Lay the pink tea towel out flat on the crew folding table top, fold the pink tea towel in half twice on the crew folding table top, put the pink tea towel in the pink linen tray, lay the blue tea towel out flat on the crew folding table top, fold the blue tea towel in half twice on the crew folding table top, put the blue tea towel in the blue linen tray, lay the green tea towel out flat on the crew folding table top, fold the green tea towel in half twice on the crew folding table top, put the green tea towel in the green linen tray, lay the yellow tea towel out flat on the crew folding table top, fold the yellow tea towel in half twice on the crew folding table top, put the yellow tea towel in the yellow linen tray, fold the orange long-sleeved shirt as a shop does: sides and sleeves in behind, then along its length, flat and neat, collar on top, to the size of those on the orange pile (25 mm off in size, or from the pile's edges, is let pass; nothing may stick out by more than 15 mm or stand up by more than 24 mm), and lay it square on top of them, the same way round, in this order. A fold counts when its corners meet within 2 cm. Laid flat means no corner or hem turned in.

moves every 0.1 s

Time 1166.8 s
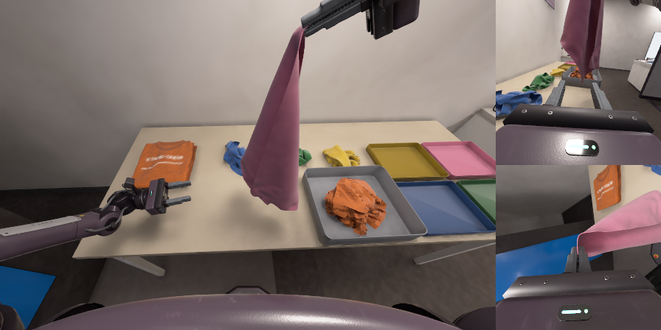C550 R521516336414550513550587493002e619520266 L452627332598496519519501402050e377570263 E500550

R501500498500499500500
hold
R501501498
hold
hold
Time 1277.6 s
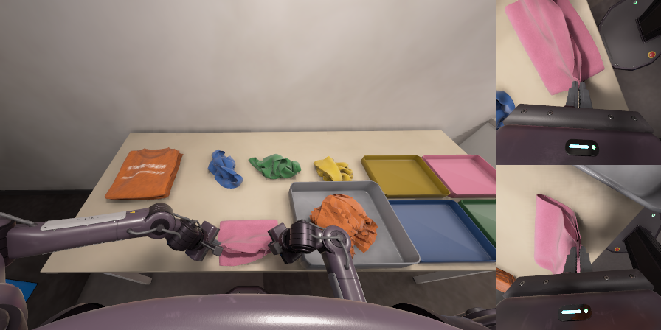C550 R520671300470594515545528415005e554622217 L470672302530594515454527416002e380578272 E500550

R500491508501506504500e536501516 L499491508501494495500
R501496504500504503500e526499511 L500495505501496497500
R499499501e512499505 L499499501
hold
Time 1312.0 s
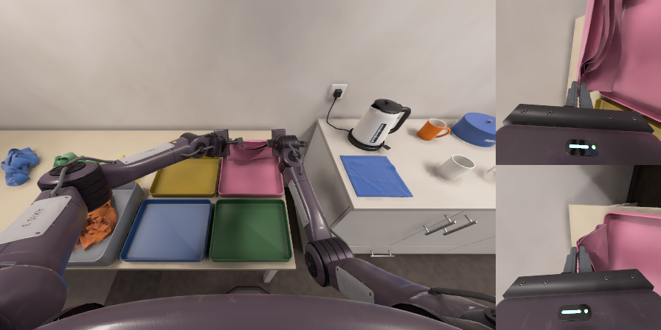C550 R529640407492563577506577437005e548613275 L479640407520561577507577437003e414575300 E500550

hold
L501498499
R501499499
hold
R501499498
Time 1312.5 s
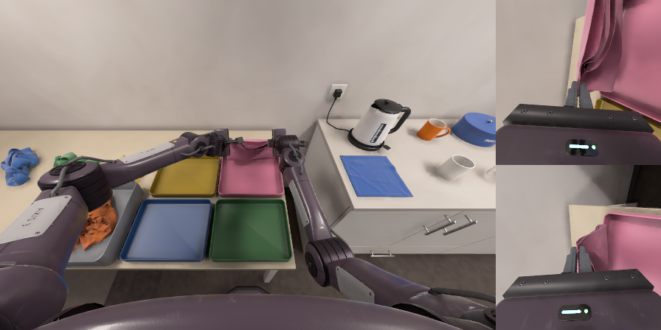C550 R530640407492563577506577437005e548613275 L480640407520561577507577437003e414575300 E500550

R501499496 L501498496500500501500
R501499493499501500500 L501498493499501501500
R501498488 L501498490499502501500
R501498485498501500500 L500498488499502502500
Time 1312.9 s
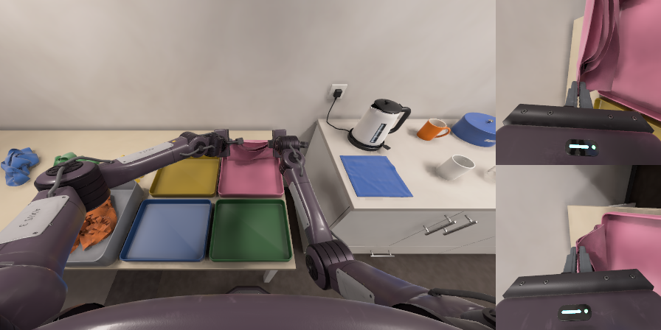C550 R530640404492564576506577436005e549614272 L480639405521562576505577436003e412574300 E500550

R501501485498502500500 L501500487499502503500e499496501
R500502488499501499500 L501503490499502503500
R501509492 L501508495499502503500
R501512497500499499500 L501512498500502503500
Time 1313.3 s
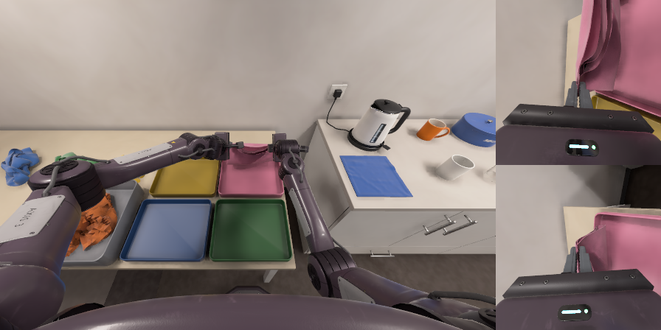C550 R530641400494566575506575434005e550616270 L480641402520564574499576435003e412573300 E500550

R501515499500498498500 L501514499501502503500
R501514500500498498500 L501514498501502503500
R501515499500498498500e498498503 L500514497501502504500
R501514498500498497500 L499514498500502504500
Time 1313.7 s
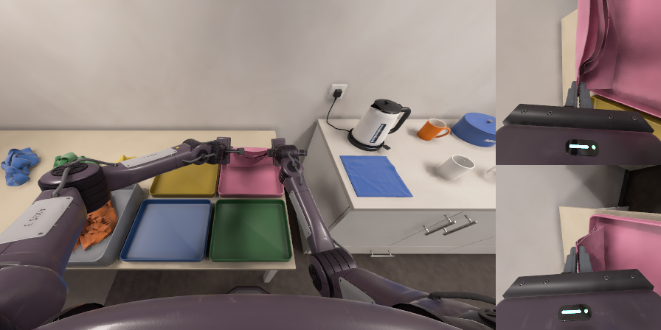C550 R530648400494566575509575434005e550616269 L480647401520564574495576435003e414575300 E500550

R500515495498497496500 L500514496499504505500
R501514493497495496500 L501514494498505506500
R500513491496494495495 L500514492497506507500
R500512491495494495500 L500513491496507508500
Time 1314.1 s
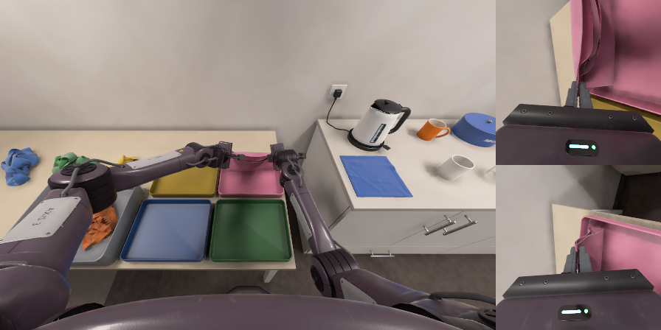C550 R530655398493570571519571432005e552617269 L480655400519568570483573434003e416576301 E500550

R500509492496495496500 L500509493496505507500
R501506494497497497500 L500505495497503504500
L500502497499502502500
L500500498
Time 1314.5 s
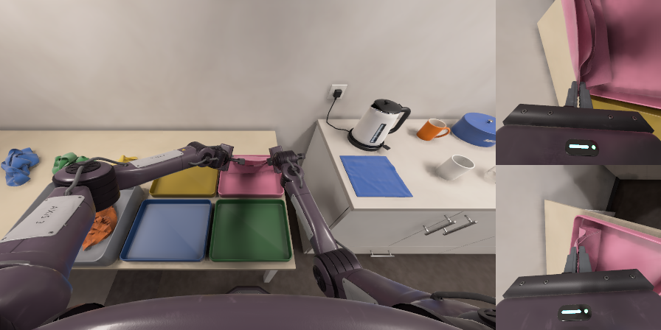C550 R530658396493573568525567430004e553617269 L480658398518573566474569432003e418576301 E500550

hold
hold
hold
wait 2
R500501496499498500500 L500501496499501501500
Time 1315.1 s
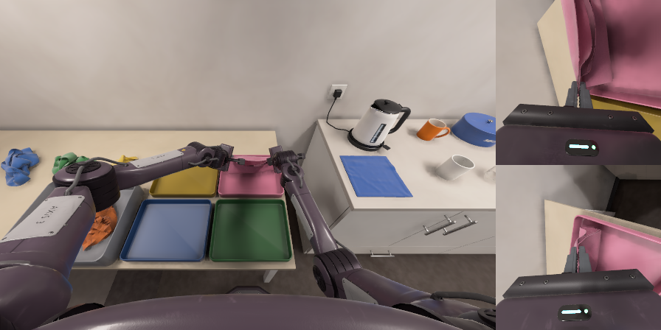C550 R530658396493574567526567430004e553617269 L480658398518573566474568432003e418576301 E500550

R500504494497497499500 L500503492497502502500
R500507490495496498500 L500506488495504504500
R500509487493494497500 L499510484494505505500
R500511484492493497500 L500512482493505505500
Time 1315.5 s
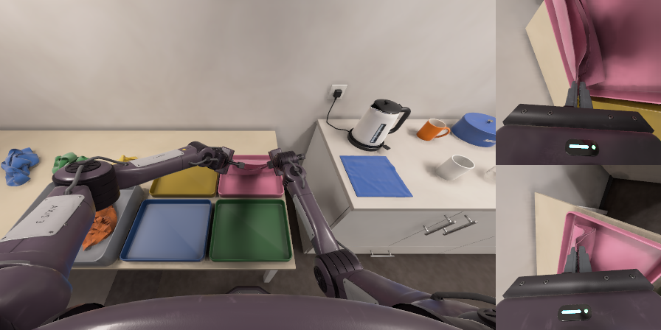C550 R530662391490579560533560427004e553617268 L480662392517578560466561429003e418575302 E500550

R499511484491493497500 L500513482492506505500
R499512484491493496500 L500512484492506506500
R500512485492493496500 L500512484492506506500
R500512485492493496500 L500511484492506506500
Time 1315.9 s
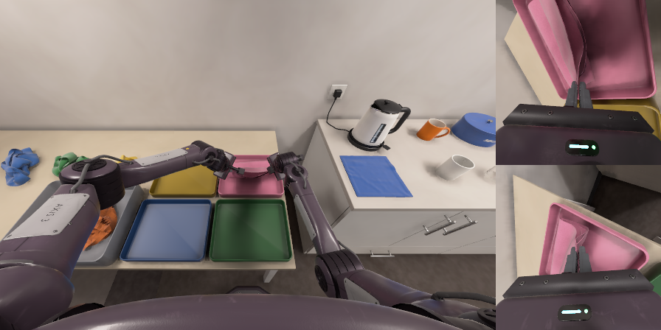C550 R529668385489587549544548424004e554617268 L480668386515586548455550426003e420575303 E500550

R500511486492494496500 L499511484492507506500e514496506
R500511486492494496500 L500511485492507506500
R500512485491493496500 L499511486492507506500
R500511485491493496500 L499512486492507506500
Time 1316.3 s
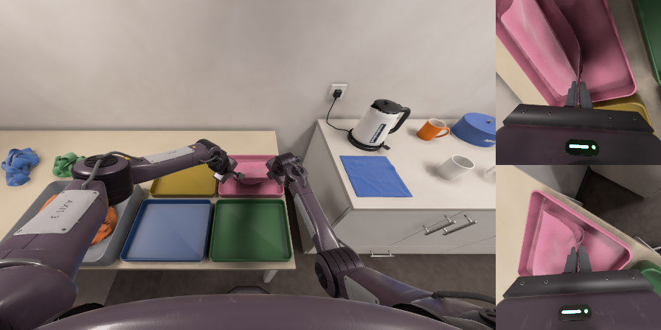C550 R529674379491593536554535424004e554616270 L479673380512593536443536426003e425574305 E500550

R500510486492493496500 L499511487492506506500
R500508490494495497500 L499507489494505505500
R501505493496497498500 L499504492496504503500
R500502495
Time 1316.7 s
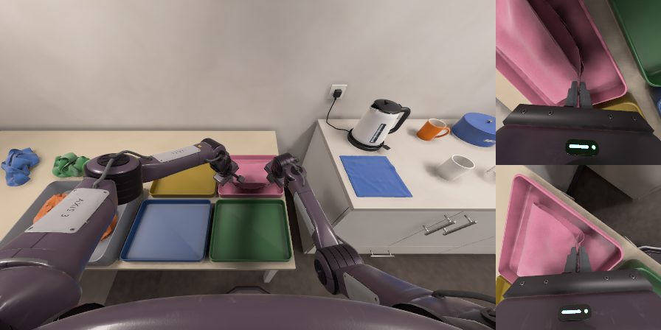C550 R529677375492596528560527425004e554616271 L479677376509596528436527428003e430575306 E500550

hold
L500499498
L500499498
hold
R501501498499499499500 L499501497499501501500
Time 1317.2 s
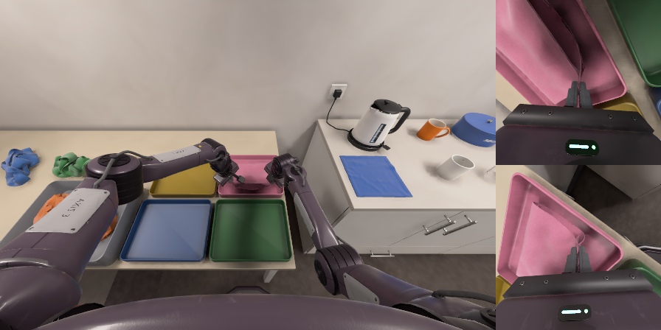C550 R529677375492596528560527425004e554616271 L479677376509596527436527428003e431575306 E500550

R501503497497498499500 L499503496497502502500
R500506496494497498500 L499506495495503503500
R500508494493496497500 L499508494493504503500
R501509493492496496500 L500509493492504504500
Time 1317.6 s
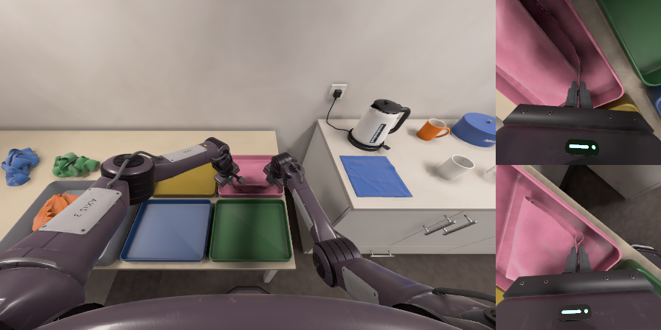C550 R529681373494598519565518426004e553614275 L479680374507598519432518429004e437576306 E500550

R501509493492496497500 L500508492492504504500
R501507494494496498500 L499505493494503503500
R501505495496497498500 L499503495497502502500
hold
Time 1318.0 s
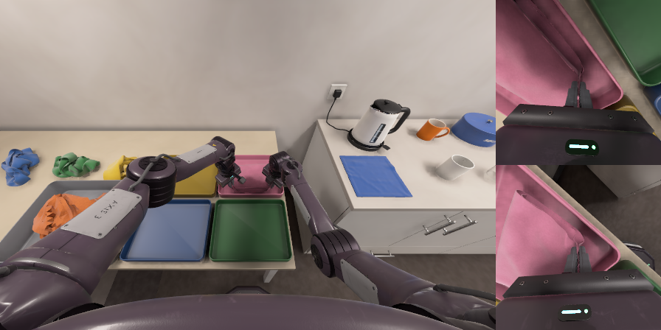C550 R529683372496599512569511428004e552611279 L479683373504599511429511431004e448577306 E500550

L498500496499501501500
hold
R501502497 L499499497
hold
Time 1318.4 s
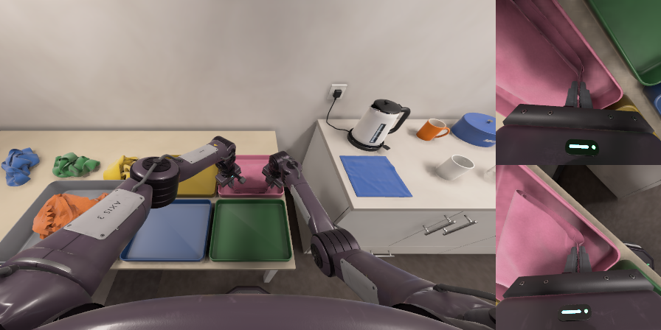C550 R529683372496599512569511428004e552611279 L479683373504599510428510431004e450578306 E500550

L499499497500500500500
R501502497498501501500 L499499497499499499500
R501502497497501502500 L498499497498499497500
R501502497496502505500 L499498497496498495500
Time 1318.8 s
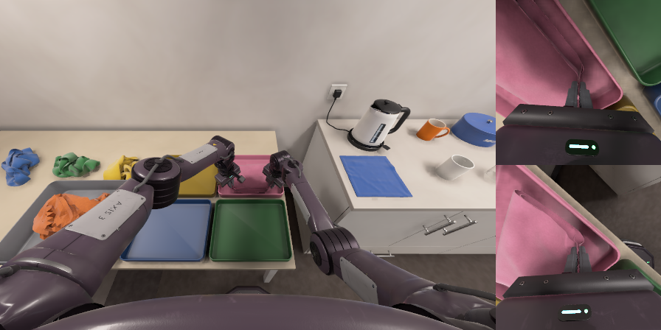C550 R529683372494599509568511427004e551610280 L479683373507599508429511430004e451578306 E500550

R501501497494504508500 L499499496494496492500e520504496
R501500497492505510500 L499497496493495490500e518505495
R501500496492505511500 L499495497493496490500
R500500496492505511500 L500495497493496490500
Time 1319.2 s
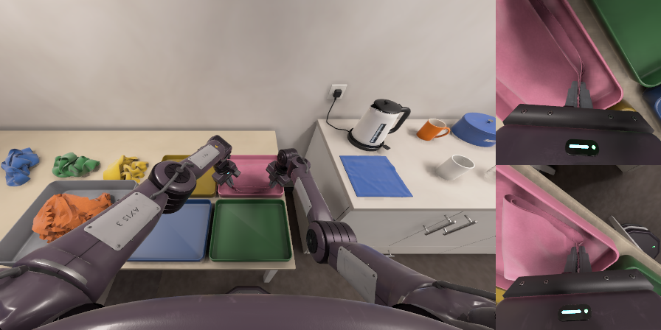C550 R529682372481598501561513422004e549607284 L479683373519598500435513425003e457580304 E500550

R500499497492505511500 L499495496492495489500
R500498497492504511500 L498495496492495488500
R500498497492505512500e506480521 L498496496492495489500
R500498498492505511500 L498496495493496490500
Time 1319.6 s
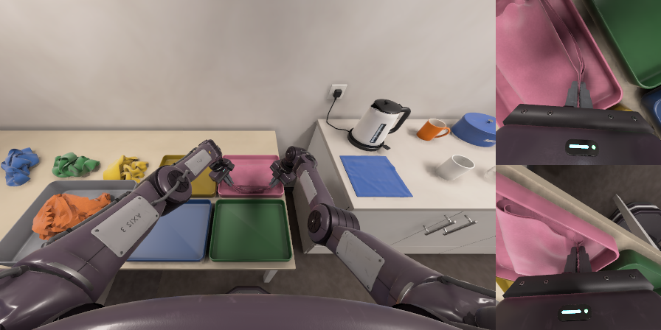C550 R529682372464593492553514417004e550601290 L480681373535593491443514419003e454582303 E500550

R500498497493504509500 L498496494495497493500
R501497497496503507500 L499496494498498496500e487496503
R501498496497502504500e510485512 L499496494499498497500e485488507
Re506492507 L499496495e489492505
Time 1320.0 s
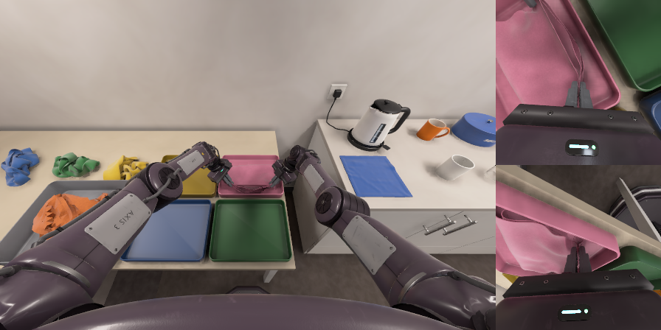C550 R528681372453588487548513413004e554593297 L480681373543589488447514416003e449581304 E500550

Le496500501
hold
hold
R502499495500501500500
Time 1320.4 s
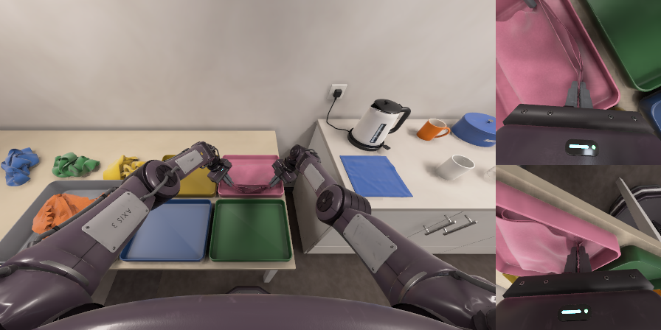C550 R528681372454588487548513413004e555593298 L480681372543589488447514416003e447580305 E500550

hold
R501500496501500499500 L498498497501501502500
R501500496503499497500 L498500498503501503500
R501501496506499494500 L498501498506501505500e497490504
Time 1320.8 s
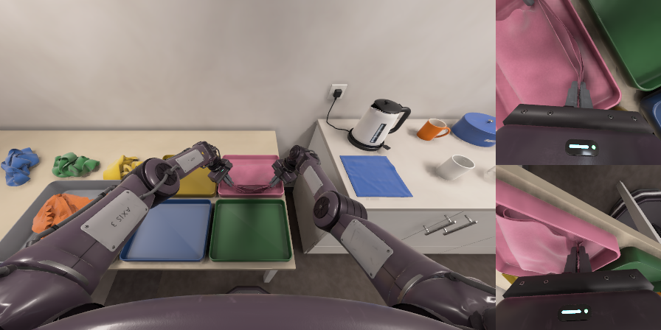C550 R529681372456589490550514414004e553596295 L480681373540591490446515417003e447579305 E500550

R501502496508498492500 L498501497508502507500e493485506
R501502497509497491500 L498500496510503509500e491485506
R501503497510497491500 L498501497510504509500e492488504
R502503498510497491500 L498500498510504509500e493491502
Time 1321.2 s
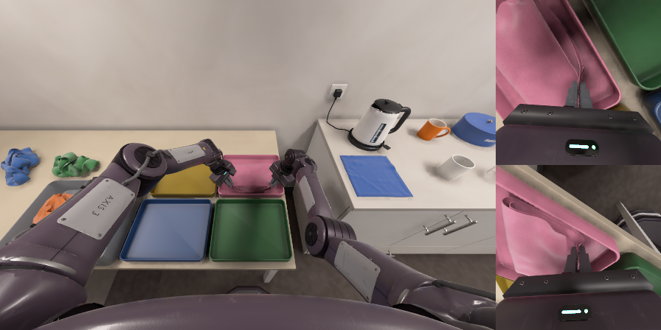C550 R529682372467594500555519418004e549606285 L480682373530595500440519422003e442571309 E500550

R501503498510497490500 L499500498511503509500e494495501
R501503499510497491500 L499500499510503509500e495498500
R501503499509498492500 L499502499508503508500e498501499
R501502499506499494500 L500501499506502505500e499503499
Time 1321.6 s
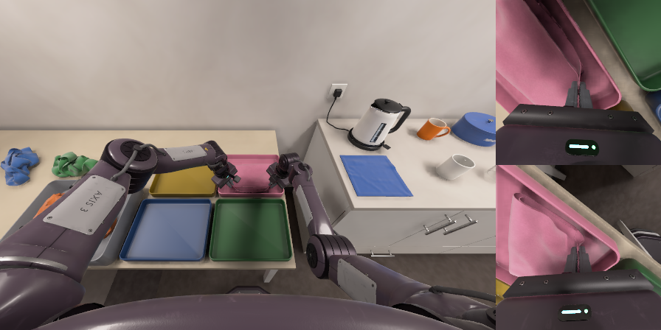C550 R529682372480597513561523424004e549612277 L479682373517597514434522428003e438568309 E500550

R501502499503499497500 L500500499504501503500e501503498
hold
hold
hold
R501502498 L499499500
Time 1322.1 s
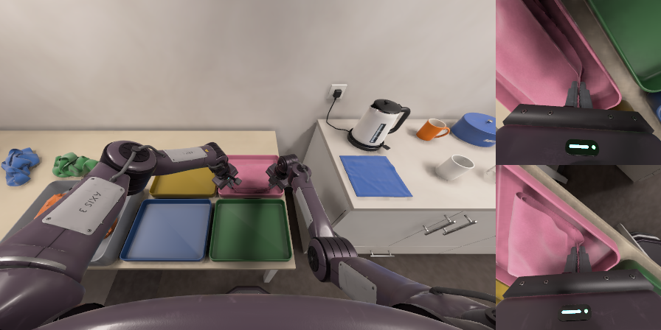C550 R529683372481597514562523425004e550613276 L479683373516597516433523429003e438569309 E500550

R501503498500500499514 L499500500500500500515
R501504498500500499506 L499500499500500500506
hold
R502503498500501500500
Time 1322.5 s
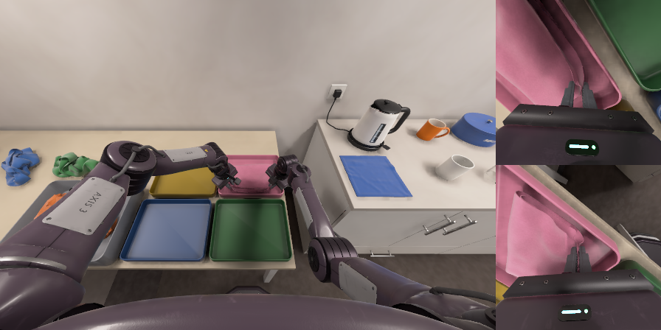C550 R529683372481597515562523425004e550613276 L479683373516597516433523429019e438569309 E500550

hold
hold
hold
hold
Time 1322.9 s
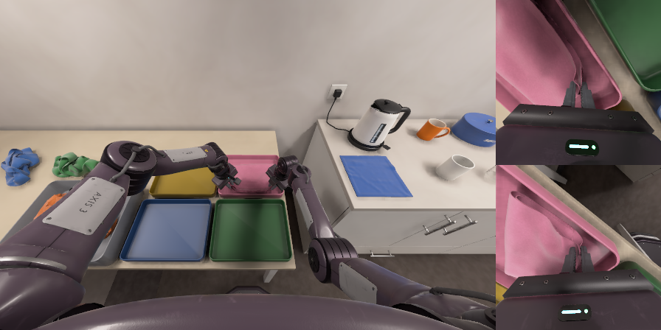C550 R529684372481597515562523425010e550613275 L479683373516597516433523429009e438569309 E500550

R500499499500500500497
hold
R500499498500500500504 L499499498
hold
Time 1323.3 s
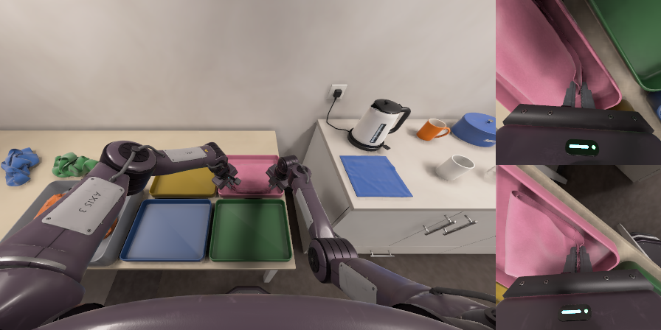C550 R529684372481597515562523425006e550613275 L479683373516597516433523429009e438569309 E500550

hold
hold
hold
R500499499500500500497
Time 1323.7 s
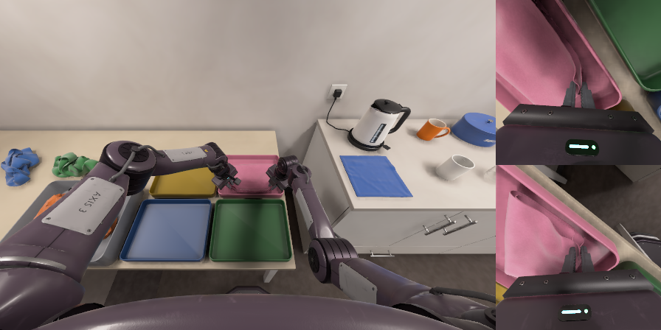C550 R529684372481597514562523425010e550613275 L479683373516597516433523429009e437569309 E500550

hold
hold
R500499499500500500509
hold
hold
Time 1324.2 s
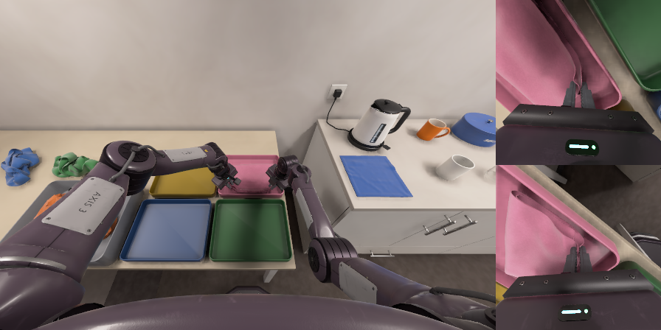C550 R529684372481597514562523425006e550613275 L479683373516597516433523429009e437569309 E500550

hold
hold
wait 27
R500499499501500500508 L500499499500500500508
R500499498
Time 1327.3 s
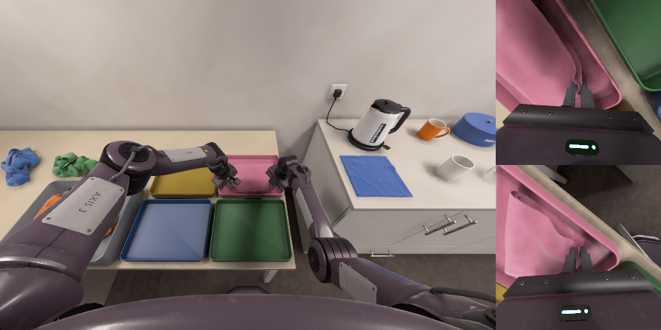C550 R529684372481597515562523425009e550613275 L479683373516597516433523429009e438569309 E500550

L499499498
hold
L500498498
hold
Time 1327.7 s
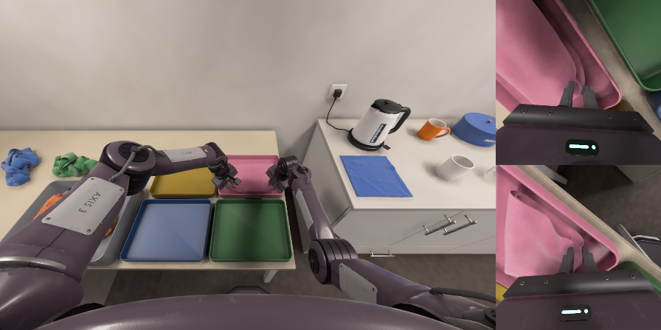C550 R529684371481597515562524425017e550613275 L479683373516597516433523429017e437569309 E500550

R500499499500500500505 L499499498500500500505
R501499498 L498499497
R502499496 L497499496
R504499494 L496498494
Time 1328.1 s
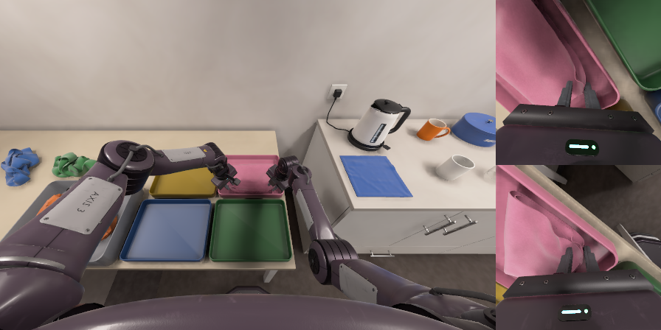C550 R529684371481597515562523425022e550614274 L478683372516597516433523429022e436569308 E500550

R505499493 L496498492
R505499493 L495498492
R505497493 L495497492
R504491495 L497492494
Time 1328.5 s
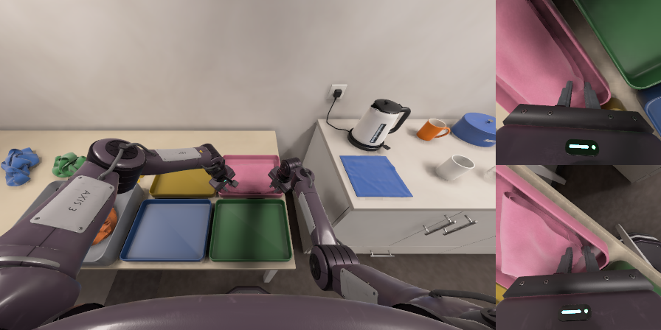C550 R532683369481597515562523425022e551615272 L476682369516597516433523429022e432567308 E500550

R502485496 L498486496
R501482496 L499482497
R500481497 L499480496
R499480498 L500479497
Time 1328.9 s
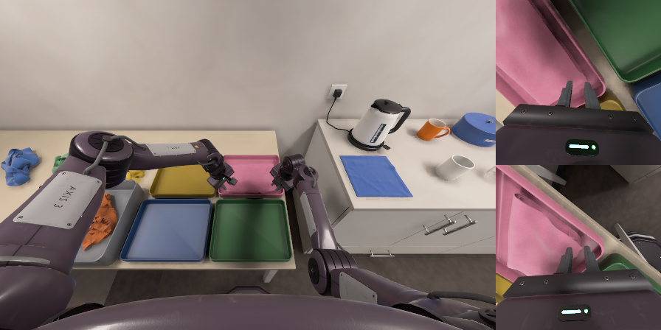C550 R532676368481597515562524425022e549616269 L476675368516597516433523429022e428562309 E500550

R500480497 L499480497
R502479495501501499500 L498479495501499501500
R504477493502502498500 L497477493503499502500
R503475492503503497500 L497475491504499502500
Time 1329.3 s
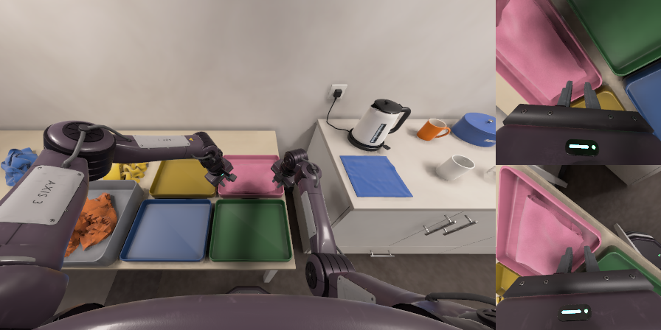C550 R533667366483597517561524425022e548617267 L475666366514597518433523429022e422556308 E500550

R503476492503503497500 L496476491503498502500
R503480493502502498500 L497480493502498502500
R502485494502502499500 L499486495502499501500
R501492497 L499493497
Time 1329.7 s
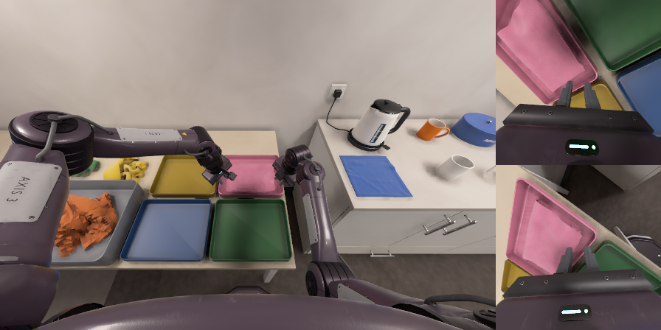C550 R534659364487597522559525423022e548619263 L474658364512597523435525429022e418550307 E500550

R501497498 L500497499
hold
hold
R500497498501501500500 L497496496500498500500
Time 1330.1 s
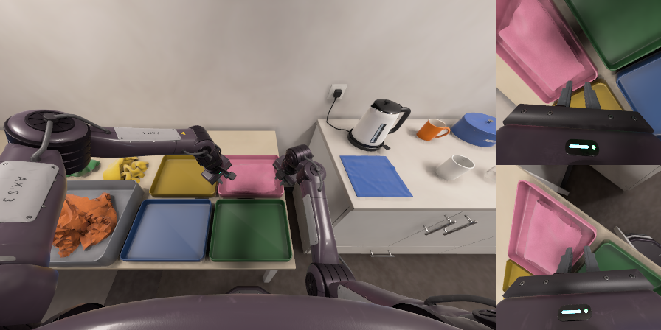C550 R534658363487597522559525423022e547619263 L474657364512597523435525429022e417550307 E500550

R501493497502503501505 L492493492501496500505
R503488495504506501500 L484487486502493499500
R504483494507509502500 L477482479502490499500
R504481493508510502500 L472479477502488499500
